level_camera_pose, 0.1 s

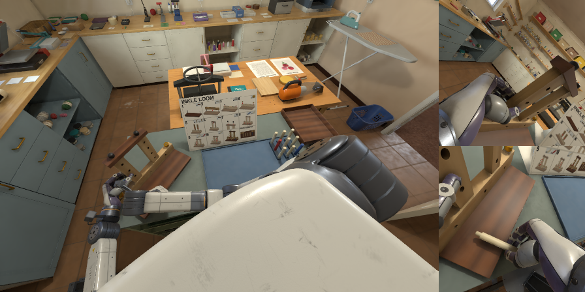R -288 697 171, -32 92 -21, 45 35 82, 10, tips 15 36 124, 21 61 125, 4 61 125, -12 54 121, -28 58 109. L -402 607 266, 49 7 87, 87 1 -49, 16, tips 16 -29 125, 20 -60 126, 4 -61 125, -12 -60 122, -26 -57 109. Base. Camera 1611, 0 82 57, 100 0 0
R428674293468592479545535582010t500500500i500500500m500500500r500500500l500500500 L399652316549507587587501451016t500500500i500500500m500500500r500500500l500500500 B500500500

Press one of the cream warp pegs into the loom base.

R424675293465591479546537581000t501519492i499487495m501493497r500501501l500501500 L400654316549508587587500451001t495470488i500518493m501507497r500507498l499501500
